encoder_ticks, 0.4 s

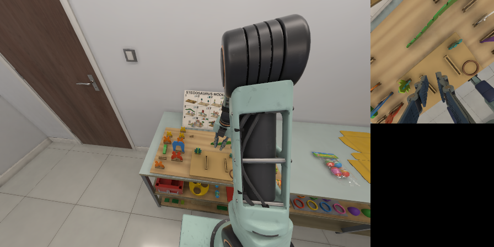R joints -27 26 -32 117 20 42 9, 455 6 159, 1 0 -100, -44 -90 0, 22. Torso joints 353. Base. Camera 3 145 735, 73 9 -68, 12 -99 0
1737,2347,1689,3380,2280,2520,2149,22,353,0,0,2048

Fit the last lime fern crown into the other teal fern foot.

1818,2353,1616,3393,2322,2526,2166,22,354,0,0,2048
